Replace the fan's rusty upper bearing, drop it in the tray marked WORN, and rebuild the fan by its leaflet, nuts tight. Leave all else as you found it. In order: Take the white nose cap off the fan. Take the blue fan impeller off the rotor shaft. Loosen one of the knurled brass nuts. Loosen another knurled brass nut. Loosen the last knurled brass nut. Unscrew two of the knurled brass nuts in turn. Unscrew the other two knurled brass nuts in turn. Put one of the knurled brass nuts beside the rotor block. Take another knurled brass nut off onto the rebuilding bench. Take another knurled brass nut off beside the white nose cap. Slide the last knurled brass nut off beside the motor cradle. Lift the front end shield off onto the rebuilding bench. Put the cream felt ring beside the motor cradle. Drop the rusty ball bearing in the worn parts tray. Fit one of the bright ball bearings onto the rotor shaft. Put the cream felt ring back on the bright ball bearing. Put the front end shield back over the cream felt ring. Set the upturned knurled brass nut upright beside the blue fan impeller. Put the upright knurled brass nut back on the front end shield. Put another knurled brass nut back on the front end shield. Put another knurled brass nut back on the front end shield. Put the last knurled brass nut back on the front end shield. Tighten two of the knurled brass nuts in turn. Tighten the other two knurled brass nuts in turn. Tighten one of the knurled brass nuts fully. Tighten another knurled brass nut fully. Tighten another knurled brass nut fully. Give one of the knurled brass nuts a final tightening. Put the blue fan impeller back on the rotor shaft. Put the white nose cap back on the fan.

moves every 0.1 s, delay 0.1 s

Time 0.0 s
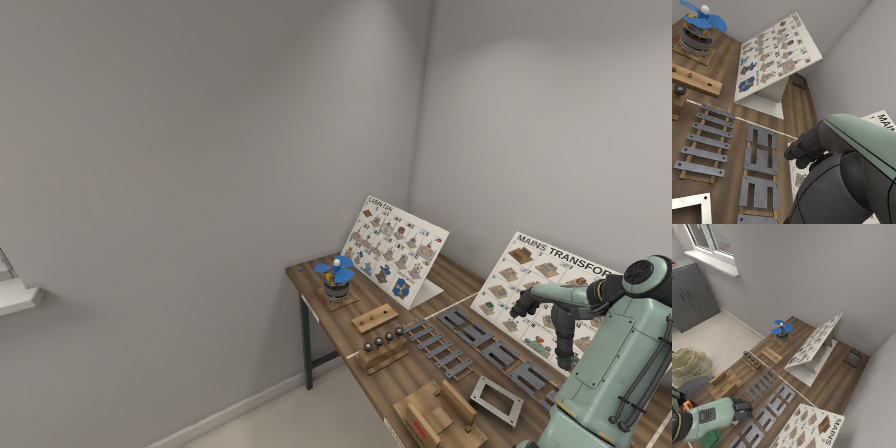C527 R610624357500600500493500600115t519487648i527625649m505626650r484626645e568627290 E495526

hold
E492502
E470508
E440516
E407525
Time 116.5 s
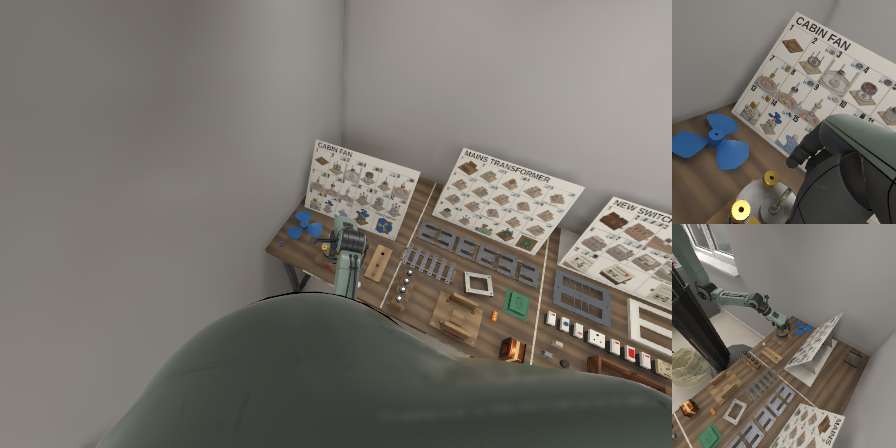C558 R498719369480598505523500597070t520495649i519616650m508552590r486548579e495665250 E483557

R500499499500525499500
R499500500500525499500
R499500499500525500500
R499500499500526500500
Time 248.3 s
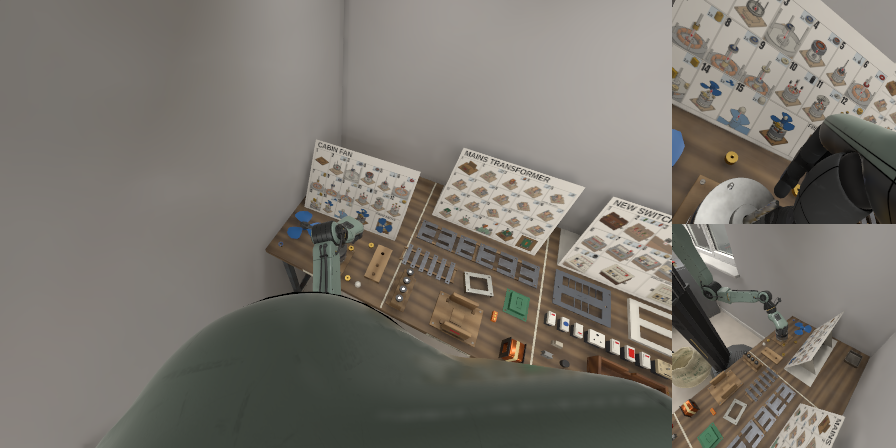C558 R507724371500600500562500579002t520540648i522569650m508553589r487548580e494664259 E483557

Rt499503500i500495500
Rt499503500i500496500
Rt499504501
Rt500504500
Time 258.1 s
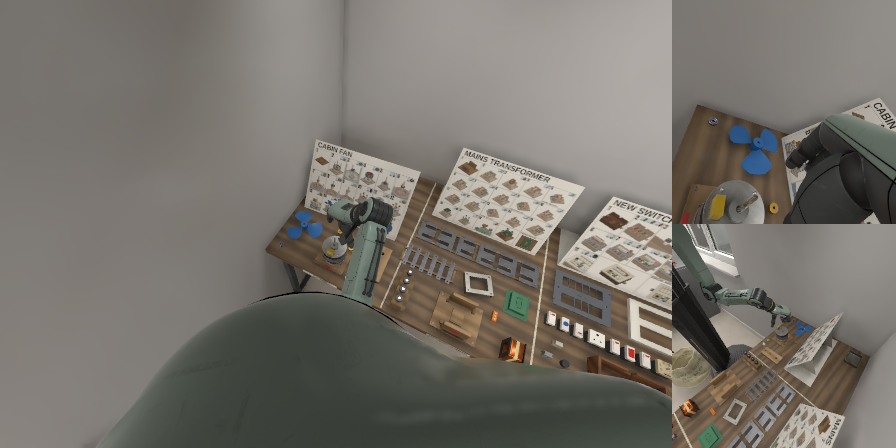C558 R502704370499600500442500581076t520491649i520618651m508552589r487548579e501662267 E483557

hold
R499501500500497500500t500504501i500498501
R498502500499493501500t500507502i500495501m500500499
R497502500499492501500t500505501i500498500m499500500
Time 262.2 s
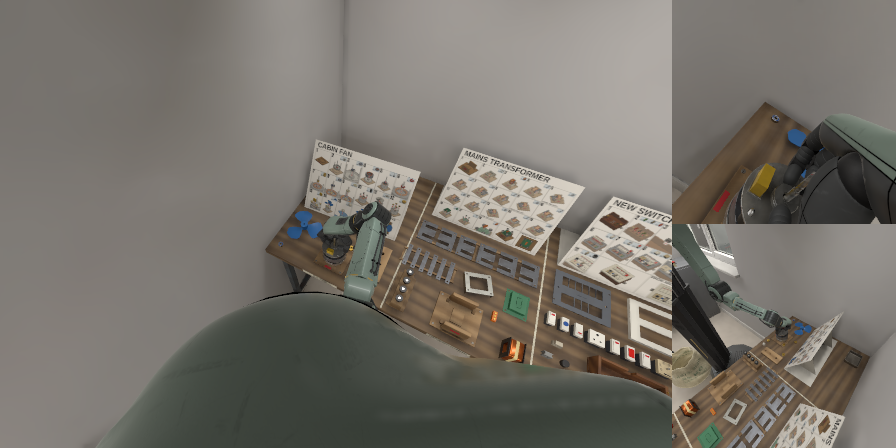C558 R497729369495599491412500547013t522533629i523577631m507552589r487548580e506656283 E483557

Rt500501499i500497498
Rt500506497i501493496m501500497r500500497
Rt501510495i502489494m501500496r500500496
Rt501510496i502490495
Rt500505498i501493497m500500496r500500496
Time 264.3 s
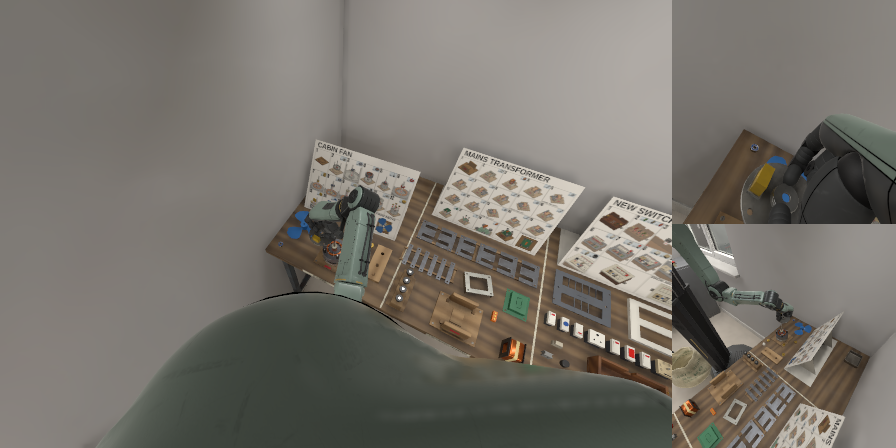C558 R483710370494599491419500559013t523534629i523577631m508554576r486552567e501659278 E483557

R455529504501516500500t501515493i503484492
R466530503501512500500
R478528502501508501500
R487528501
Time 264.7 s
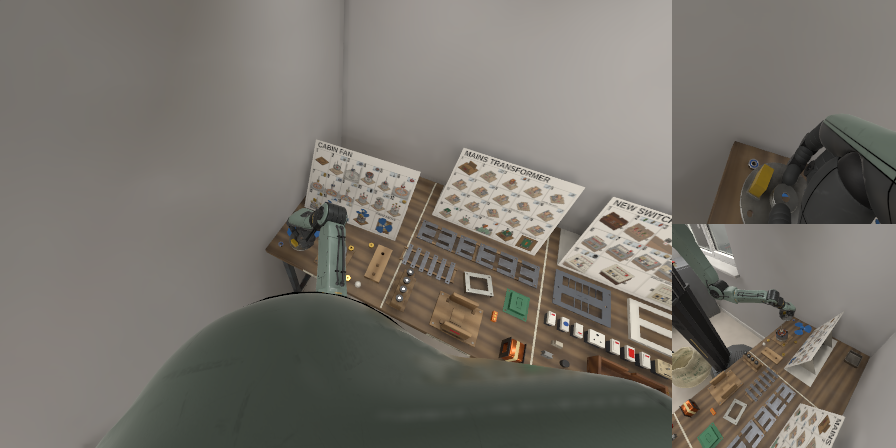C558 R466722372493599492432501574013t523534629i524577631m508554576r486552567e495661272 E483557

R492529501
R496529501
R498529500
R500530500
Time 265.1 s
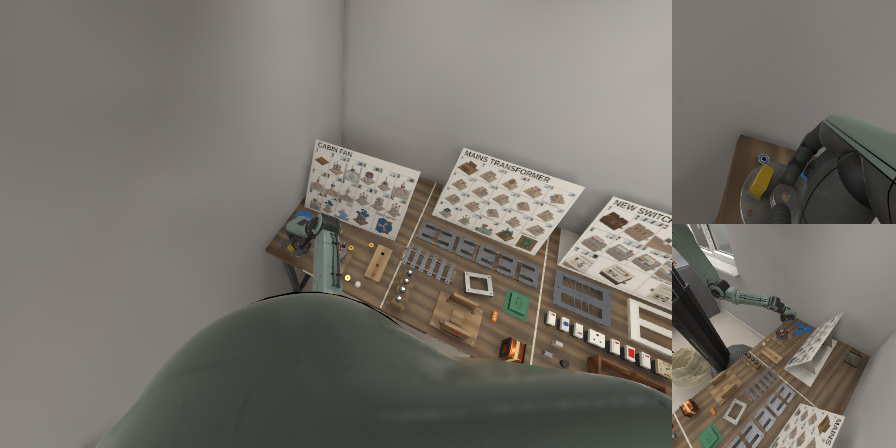C558 R463735372492599492434500575013t523534629i524577631m508554576r486552567e493661273 E483557

R501528500
R501520500
R500512500
R500505499
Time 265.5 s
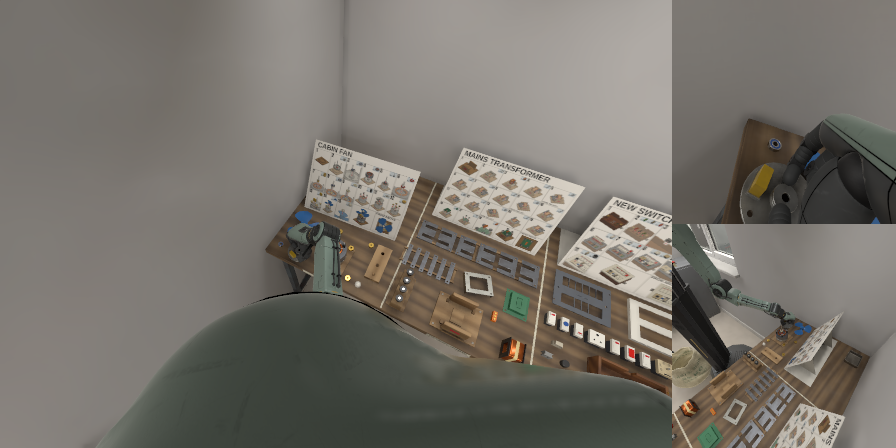C558 R462745372492599493434500575013t523534629i524577631m508554576r486552567e493660276 E483557

R500501499
hold
hold
R500507500
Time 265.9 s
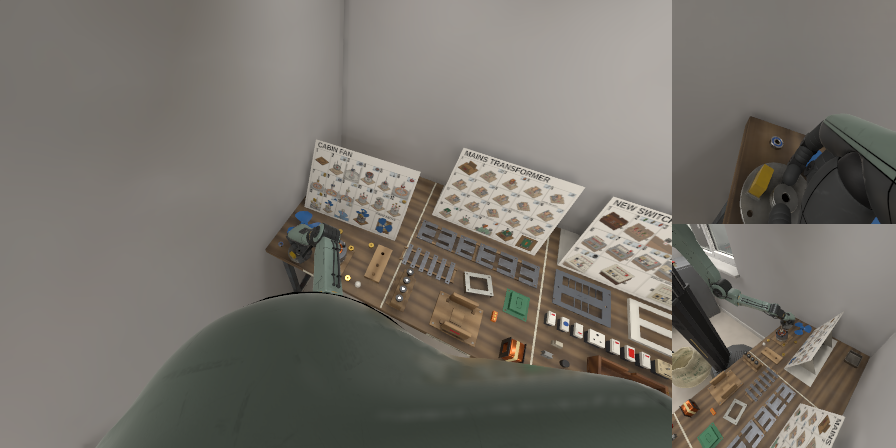C558 R462746372492599493434500575013t523534629i524577631m508554576r486552567e493660276 E483557

R500514500
R500510500
hold
hold
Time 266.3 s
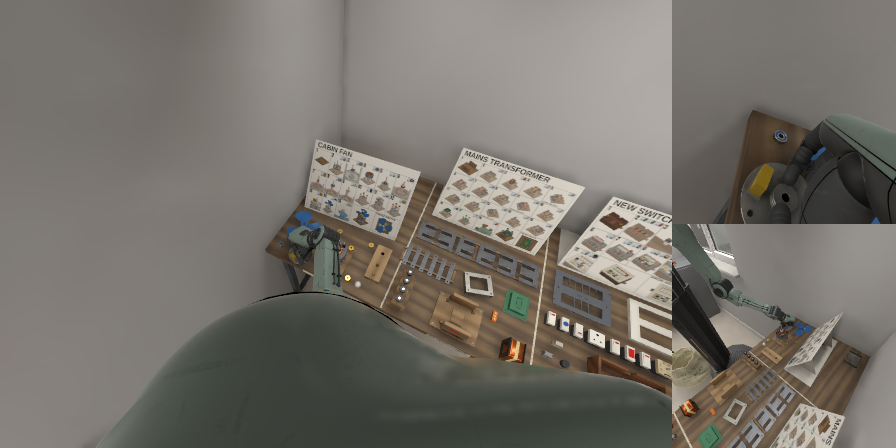C558 R462750372492599493434500575013t523534629i524577631m508554576r486552567e493659278 E483557

hold
Rt501508497i501492497
Rt501500500i500499500
Rt500499500i500501500
hold
Rt500498500i500502500
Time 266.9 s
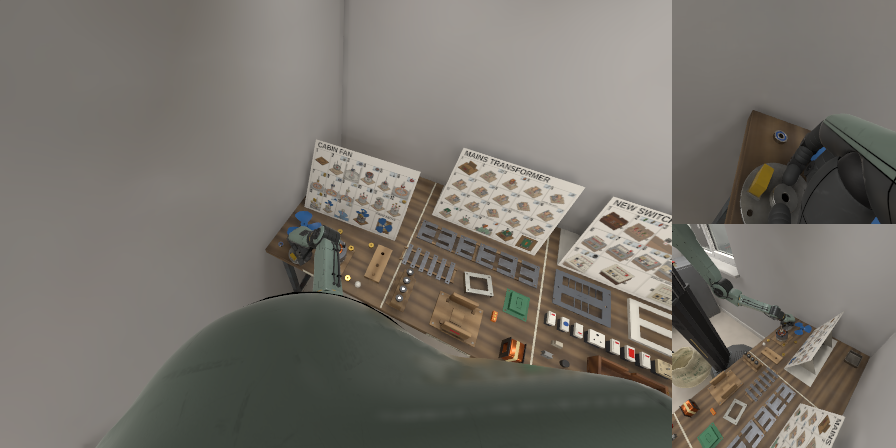C558 R462750372492599493434500575014t523533629i524577631m508554576r486552567e493659278 E483557

Rt500498500i500502500
Rt500495500i500505500m500500501r500500501
Rt500494500i499507499m500499506r500498505
Rt499497500m500498509r500499506
Ri498503499m500498509r500499506
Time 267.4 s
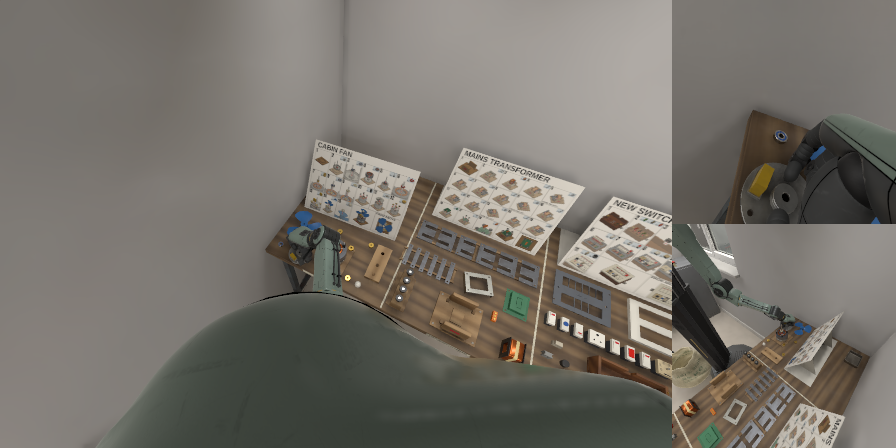C558 R462750372492599493434500575022t523527629i524584631m508553579r486551570e493659278 E483557

Rm500500507r501499506
Rm500500505r501498505
Rr501498505
R500499500r500499503
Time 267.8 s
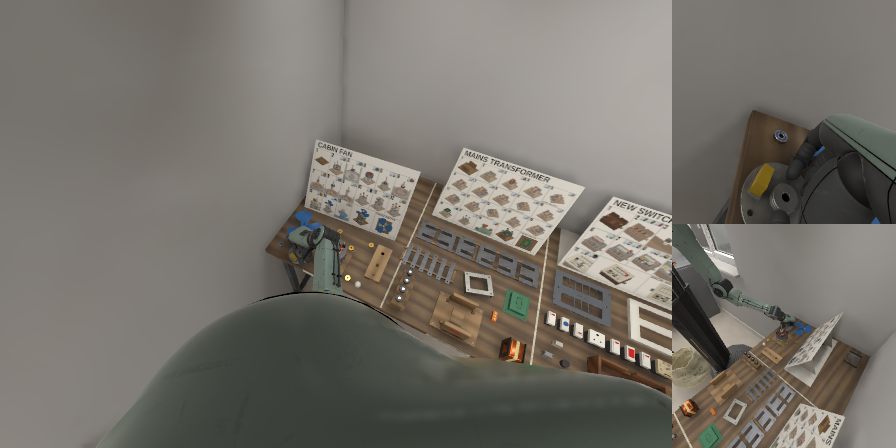C558 R462750372492599493434500575022t522528629i522585630m508552588r487549577e493659278 E483557

R500492500m500500501
R500480500
R503467500
R507456499
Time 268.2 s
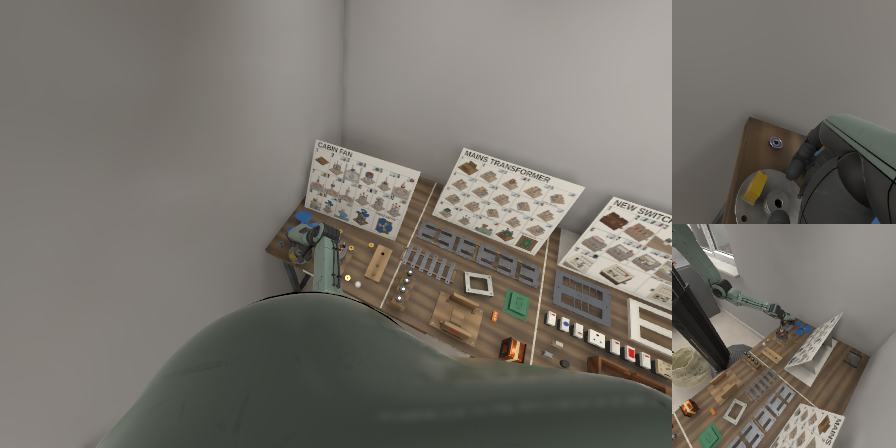C558 R463744372492599493434500575022t522528629i522585630m508552589r487549580e493660276 E483557

R515452499500497500500t500501499i500499500
R525453498500492500500t501504499i501496499m500500499r500500499
R535458498499488499500t500503500i500497500m500501500r500499500
R542464499499487499500t501504499i501497499m500500499r500500499
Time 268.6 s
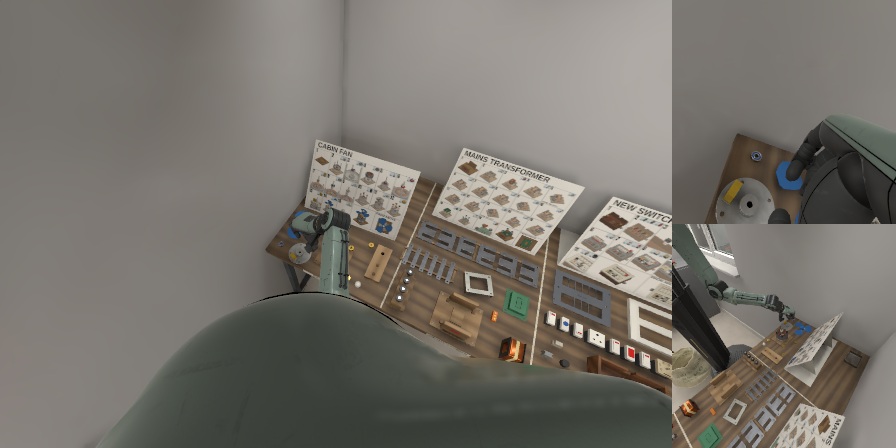C558 R471723371493600494428499570019t522530628i523583630m508552589r487549579e495661272 E483557

R546468498499486500500t500499500i500500501m500500501r500500501
R548471497499486500500
R542480498499488500500t500502499i500496499m500500499r500500499
R530495498499491500500t500500501i500499500m499500500r500500501
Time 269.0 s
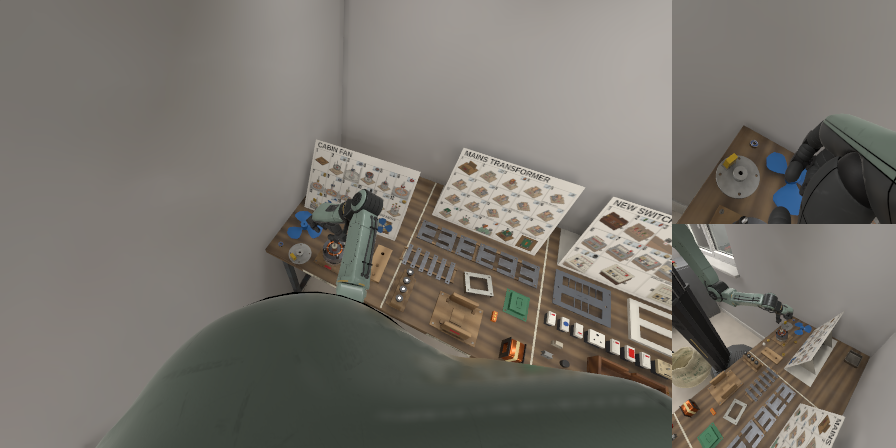C558 R491710370494600493416499554018t522530628i523582631m508552590r487548580e502659277 E483557

R517506499499494499500t500501500i500499500r500499500
R506509500t500506499i501494499m500500498r500500498
R501507500t500501500i500500501m500500501r500501500
Rt500503499i500497499m501500500r500501500
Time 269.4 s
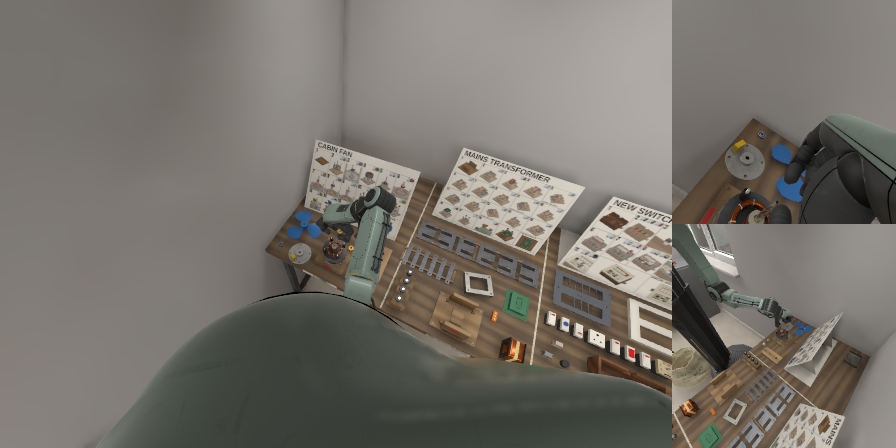C558 R497712369495600492412500548012t522534628i524578630m508552588r487548579e506657281 E483557

Rt500498501i500503501m500500502
R500500500i500502500
hold
R499506500
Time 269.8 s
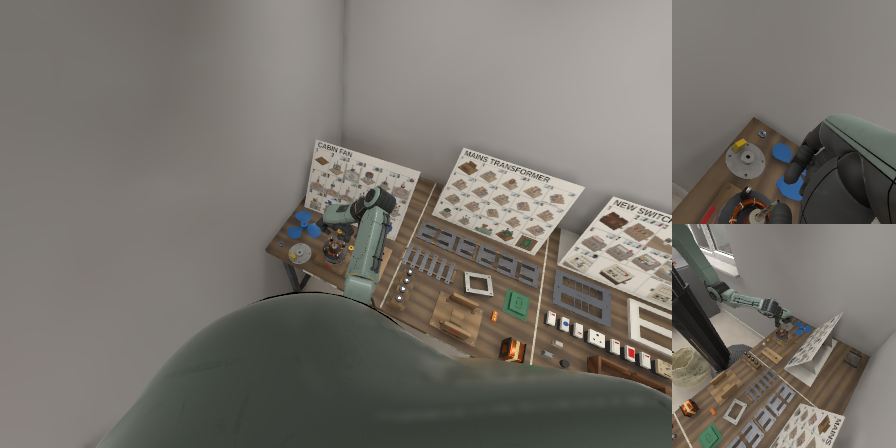C558 R497712369496600492412500548014t522533628i523580630m508552590r487549579e505657281 E483557

R499517500
R500527500
R500532500
R500530500500500500500
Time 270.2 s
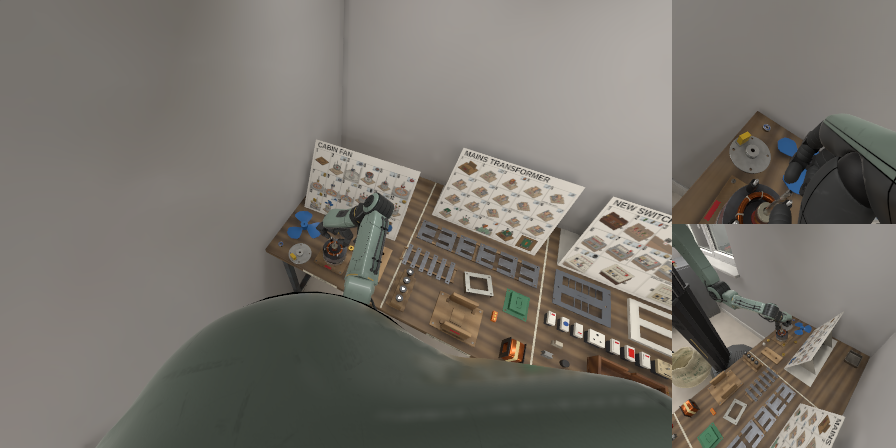C558 R497721369495600491412500548014t522533629i523580630m508552590r487549579e506657282 E483557

R500524500
R500514500
R500506499
hold
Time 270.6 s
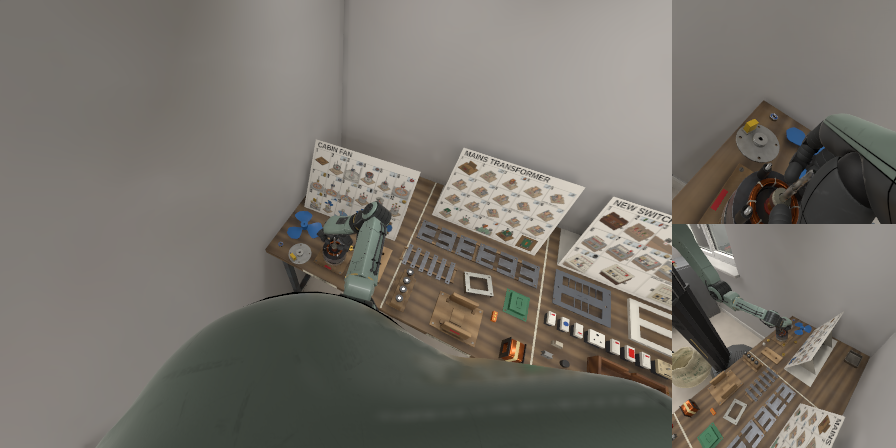C558 R497730369495600491412500548014t522533629i523580630m508552590r487549579e506656283 E483557

hold
Rt500503500i500497500
Rt500505500i500495500
hold
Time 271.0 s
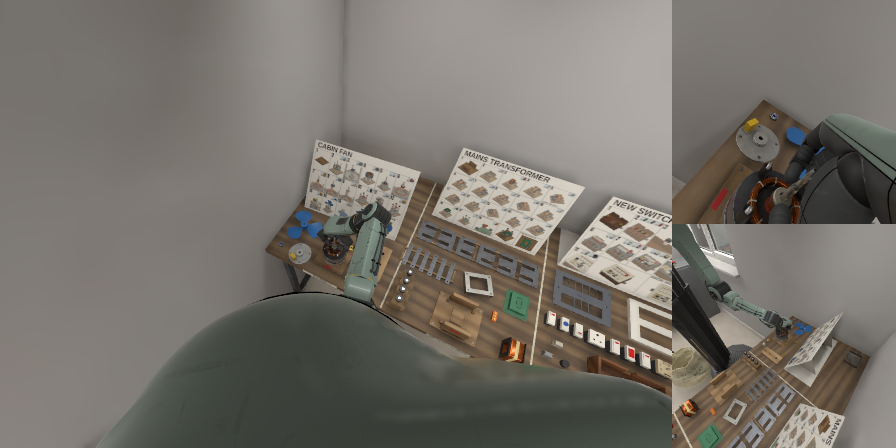C558 R497730369495600492412500548012t522534629i523579630m508552590r487549579e506656283 E483557

Ri501495500
Ri501495500
Rt500496500i501495500
Ri500495500
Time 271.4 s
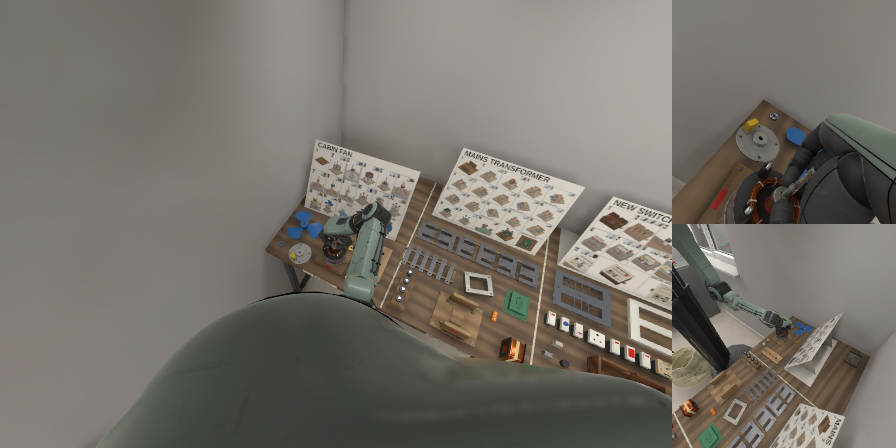C558 R497730369495600492412500548006t522538629i524573631m508552590r487549579e506656283 E483557

Rt500499500i500499500
Rt500504499i500498499m500500497r500500498
Rt500505499m500499496r500500496
hold
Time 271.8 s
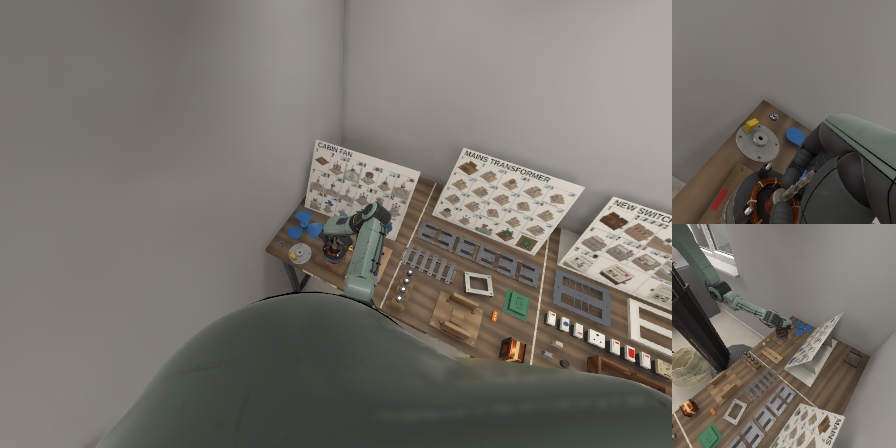C558 R497730369495600492412500548006t522536629i524571631m508552588r487549578e506656283 E483557

Ri500497499m500500496r500500497
Rm500500496r500500497
Rm500500496r500500497
R500500500
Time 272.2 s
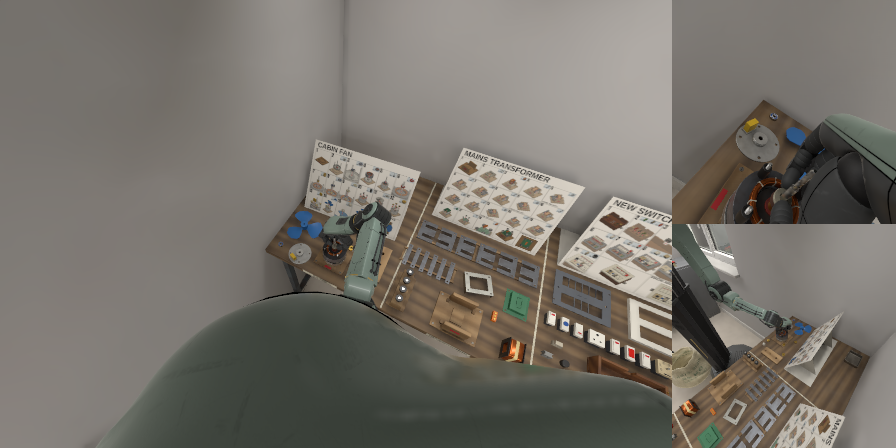C558 R497730369495600492412500548006t522537629i524571631m508552583r487549574e506656283 E483557

Rt500503499i501497498m500501497r500501498
hold
R500497500r500501498
R500493500m500501499
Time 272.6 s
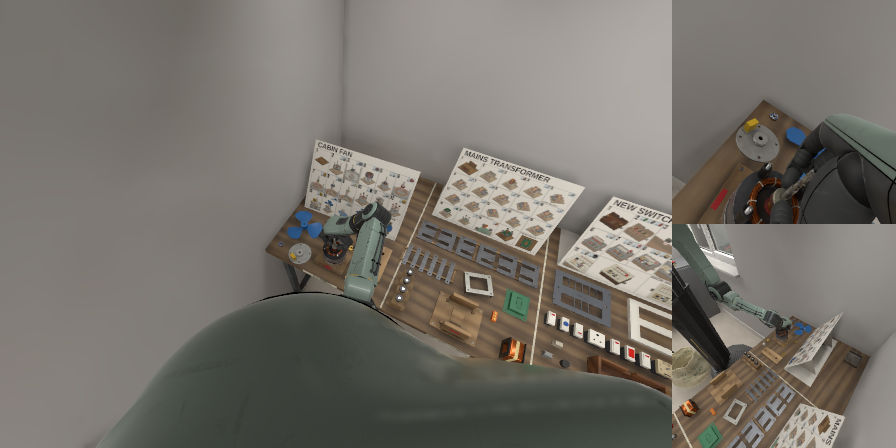C558 R497730369495600492412500548006t522537629i524571630m508552580r487550572e506656283 E483557

R500484500m500501499
R500473500t500502499i500498499
R500465500m500500501r500500501
R501462500m500499502r500500502
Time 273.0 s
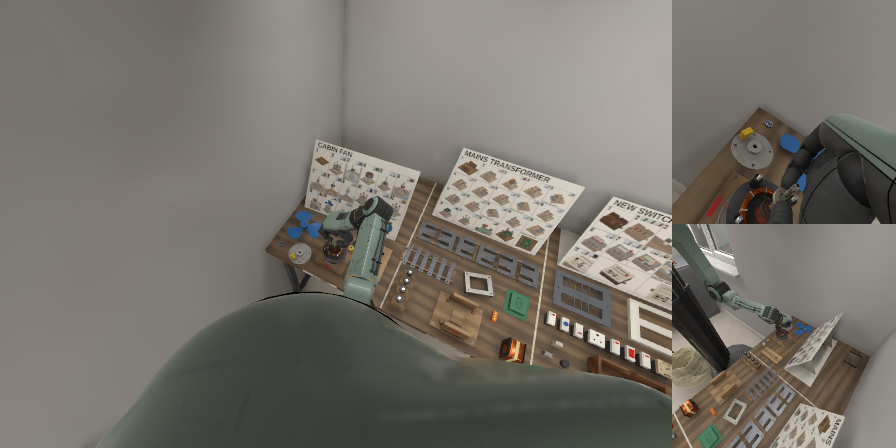C558 R497721369496600492412500548007t522537629i524571630m508553579r487550570e506657282 E483557

R510480505499504500500t500503499i500497499
R525512512499513500500r499500500
R536535516500519501500m500501499r500500499
R539543517500520500500i500498499m500501500
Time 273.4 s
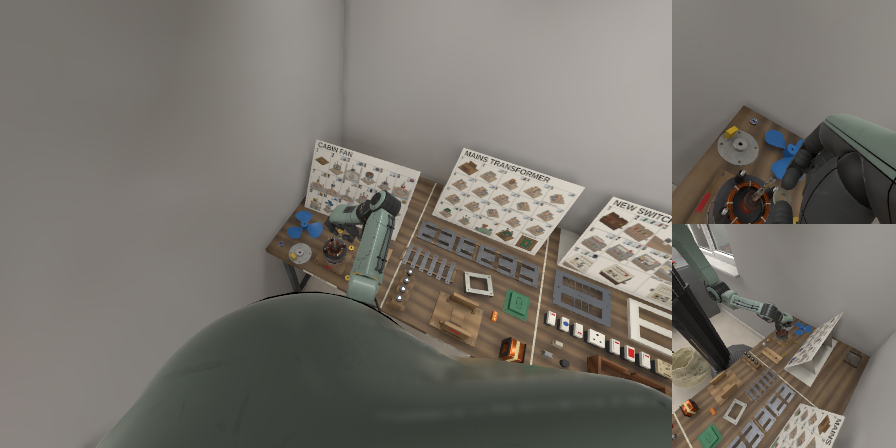C558 R505718373494600492419500559006t522537629i524571631m508552581r486550572e508656282 E483557

R537545516500519499500
R532543514501518499500i501497498
R524539510501514499500t501504498m500500499r500500499
R513533506i501496498m500500498r500501498
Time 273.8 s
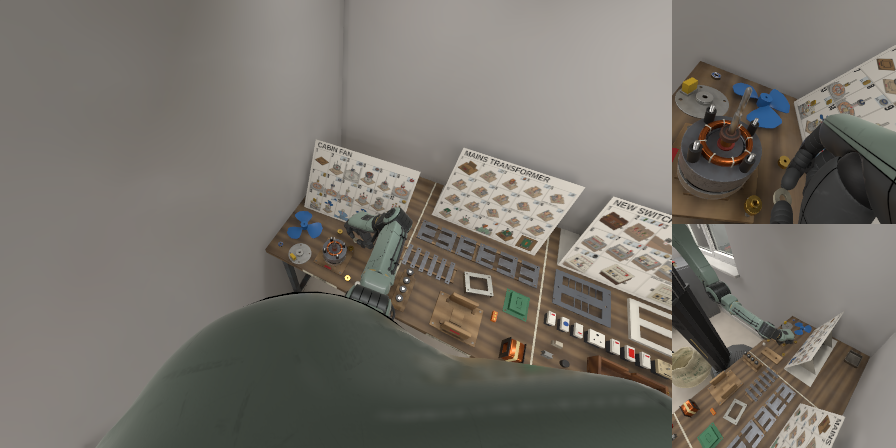C558 R519737379492599493438500578006t522537629i524571630m508553581r487550571e514653287 E483557

R506526503t501505498m500500497
R502518501m500500497r500501498
R501511500
R500505500t500504498
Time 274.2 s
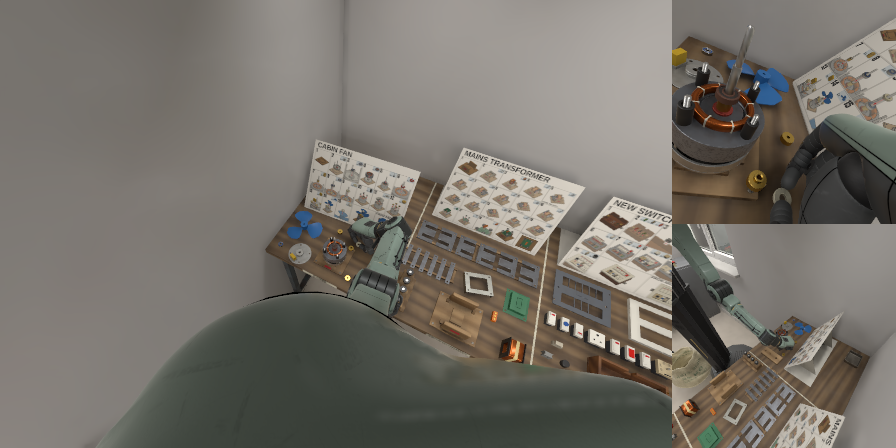C558 R521747380492599493440501580006t523537629i524571630m508553577r487551569e518648294 E483557

Rt500502499i500498499
Rm500500502r500499502
Rm500500504r500499503
R500503500r500499503
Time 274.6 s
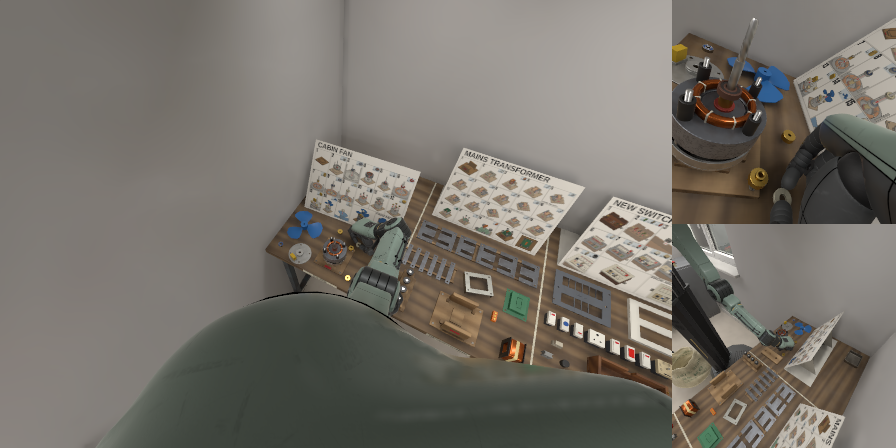C558 R522748380492600494440500580006t523537629i524571630m508553578r487551569e518647295 E483557

R500509500
R500511500
R500507500m500499502r500500501
hold
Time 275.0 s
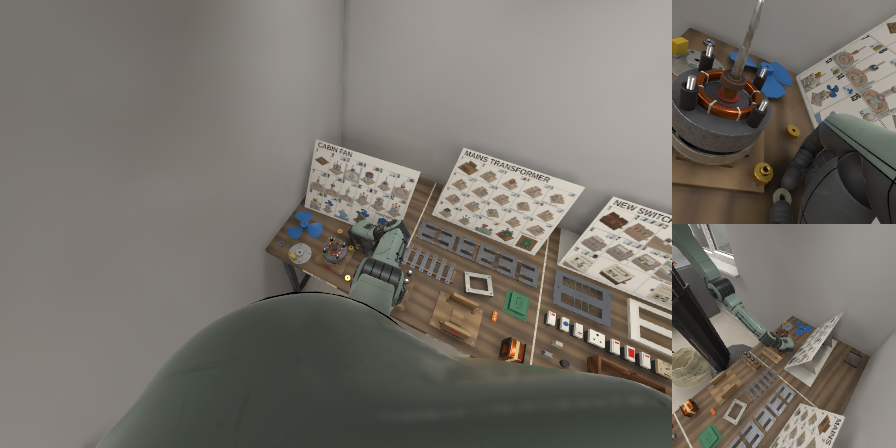C558 R522752380492600494440500580006t523537629i524571630m508553581r487550571e520644299 E483557

hold
hold
Rt500501500i500499500
Rt500499500i500501500
hold
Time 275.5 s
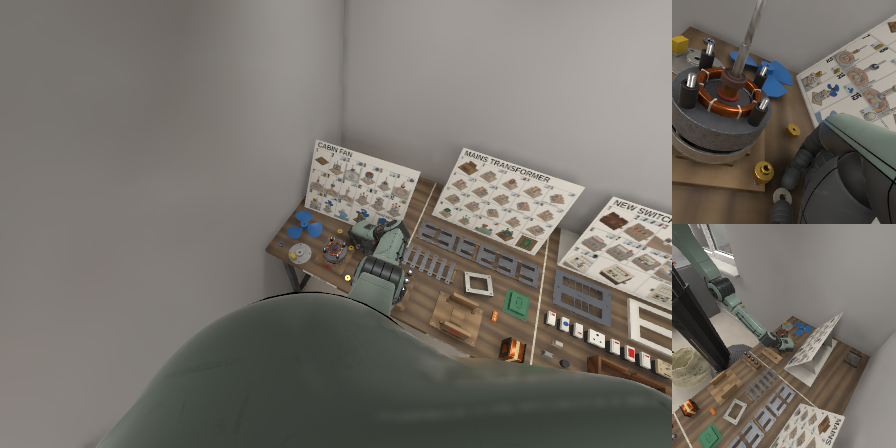C558 R522752380492600494440500580007t523536628i524572630m508552582r487550572e520643300 E483557

hold
Rt500498500i500502500m500500499
Rt500497500i499503500
Rt500495500i499507500m500500501r500499501
Rt500497500m500500505r500499504
Rt500499500m500500506r500499505
Ri500502500m500500505r500499505
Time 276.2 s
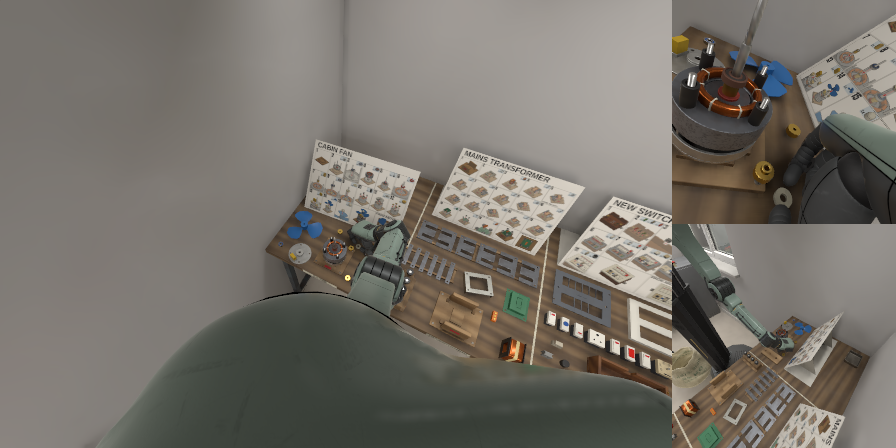C558 R522752380492600494440500580014t523532628i523578630m508552583r487549574e520643300 E483557

R500499500m500500503r500499504
R500498500m500500502
R500493500
R499486499
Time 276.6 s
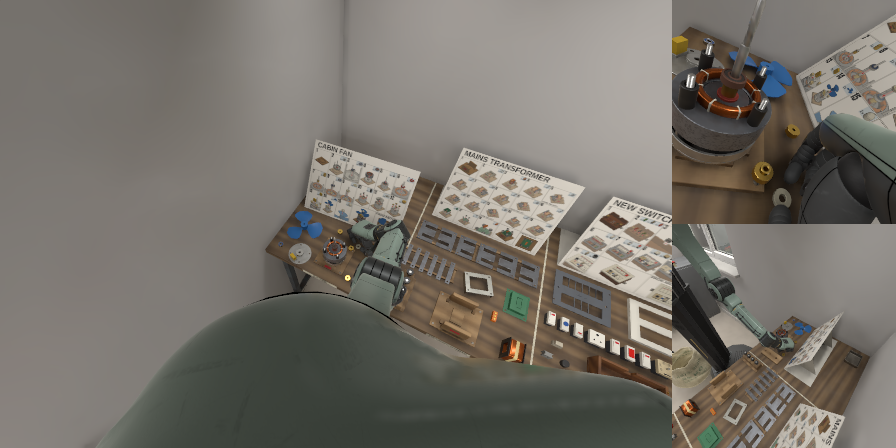C558 R522751380492600494440500580015t522532628i523580630m508552589r487548579e520644299 E483557

R498482499
R494477497500498500500
R488472494500494500500
R484470492500491500500
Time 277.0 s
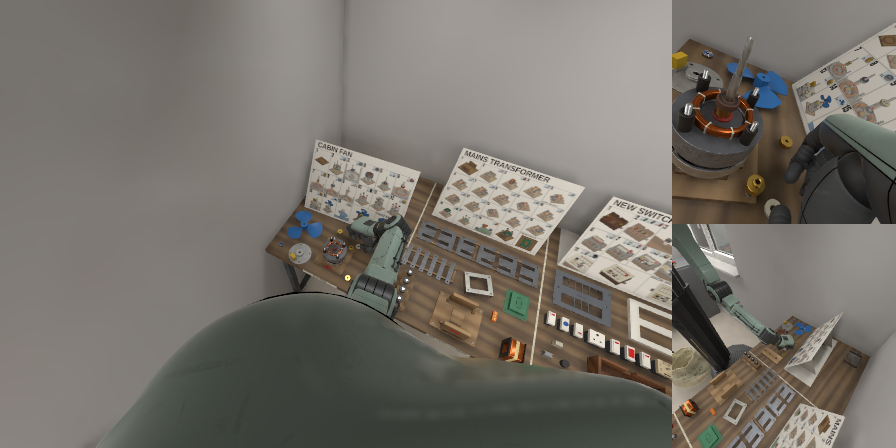C558 R521743380493600494439500580015t522532628i523580630m508552589r487548580e516650291 E483557

R478465491500489501500
R472459488500486501500
R468456486499484500500
R467456486499483500500
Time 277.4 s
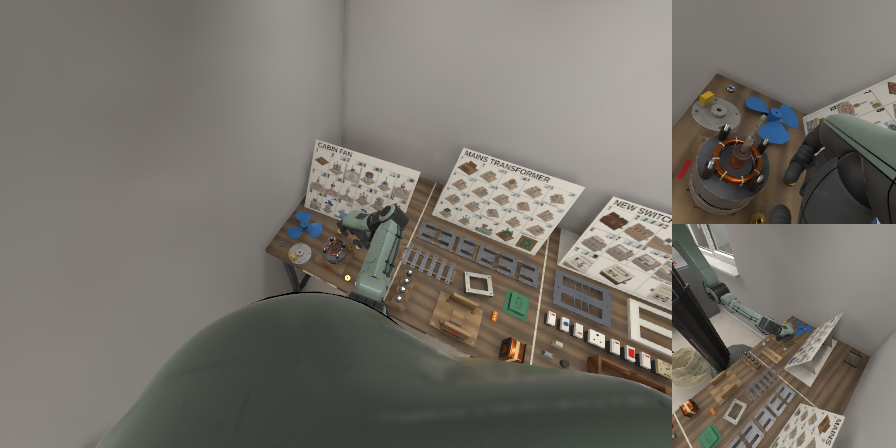C558 R511728376494600494427500569015t522532628i523580630m508552589r487548580e510656283 E483557

R471463487499484501500
R476474489498487501500
R484488494498492501500
R493501498
